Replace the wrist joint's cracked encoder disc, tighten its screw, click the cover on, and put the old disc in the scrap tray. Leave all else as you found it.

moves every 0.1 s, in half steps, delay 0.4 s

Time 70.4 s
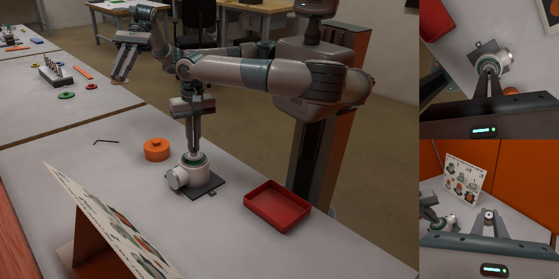C531 R426584483475556421405500530021e459604596 L487633455500600500403500476009e565564422

L502502500500650502500
L502502500500650502500
L502502500500650500500
L502502502500650500500e492524498
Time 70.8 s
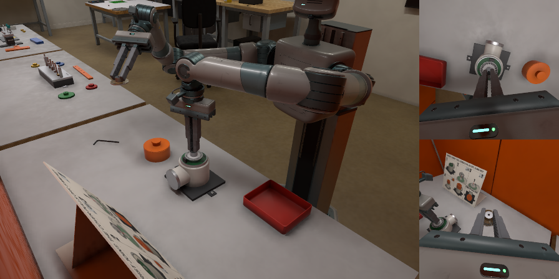C531 R426584483475556421405500530021e459605596 L487633455500600500416500555009e565568420

L502502502500650502500
L502502502500652502500
L502502502500652502500
L502502502500652500500
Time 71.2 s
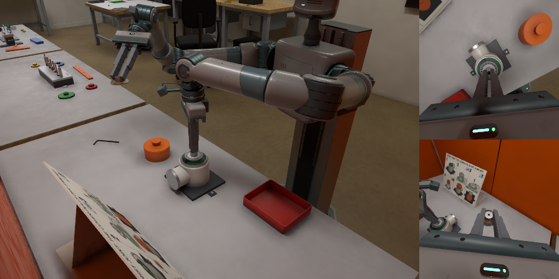C531 R426584483475556421405500530021e459605596 L487633455500600500483500599009e564572419

L502502502498650500500
L502502502498650500500e490518502
L502502502500650500500
L502502502500650500500
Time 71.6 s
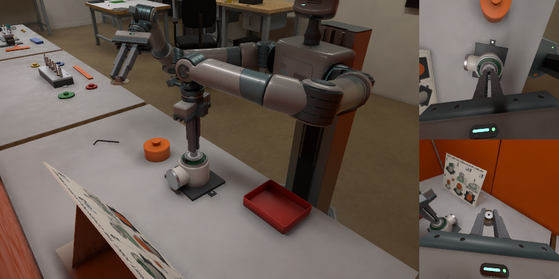C531 R426584483475556421405500530021e459605596 L487633455500600500561500579009e564575419

L502502502500650500500
L502502502500652500500
L502502502500652500500e496516500
L502502502500650500500
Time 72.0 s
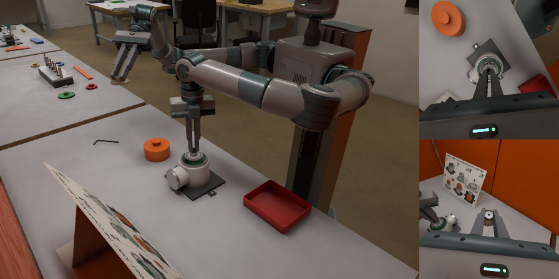C531 R426584483475556421405500530021e459605596 L487633455500600500600500509009e563578419

L502502502500650500500
L502502502500650502500
L502502502500644502500
L502502502500606502500
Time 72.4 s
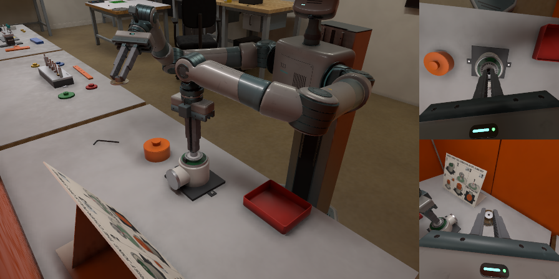C531 R426584483475556421405500530021e459605596 L487633455500600500574500433009e562580418

L502502500500554500514
L504502500500480500507
L504502500500418500500e498492502
L504498500500378500500
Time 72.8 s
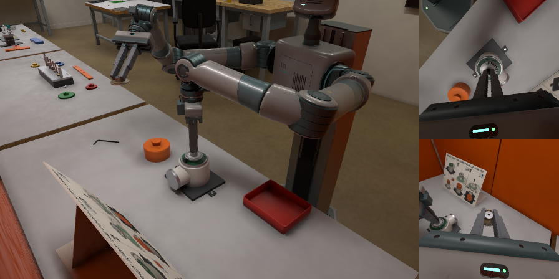C531 R426584483475556421405500530021e459605596 L487634455499600500502500400009e562582418

L502496502500360500500
L502498502500352500500
L502498502502350500500
L502498500502350500500
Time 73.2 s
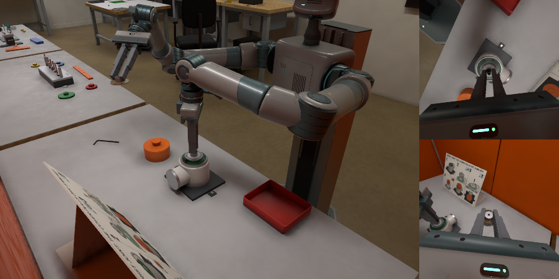C531 R426584483475556421405500530021e459605596 L487634455500600500495500400016e562583418

L502498500502350500500e498488504
L502498500500350500500
L502498502500348500500
L502498502500348500500
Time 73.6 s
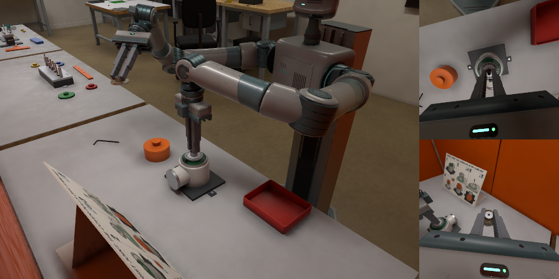C531 R426584483475556421405500530021e459604596 L487634455500600500567500426016e562581418

L502498502502350500500e500484504
L502498500502350500500
L502498500502350500500
L502498500500350500500
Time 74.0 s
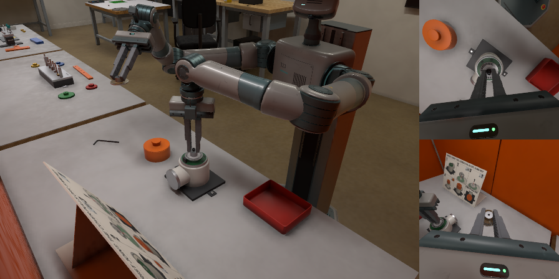C531 R426584483475556421405500530021e459605596 L487634455500600500600500499016e563578419

L502498502500350500500
L502498502500350500500
L502498502500348500500e500480506
L502498500500348500500
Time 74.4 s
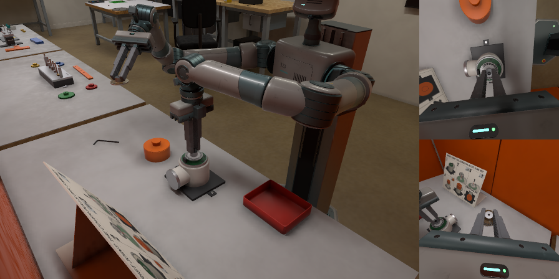C531 R426584483475556421405500530021e459605596 L487634455500600501568500573016e564576419

L502498500500350500500
L502498502502350500500
L502498500500350500500
L502498500500350500500e502476508
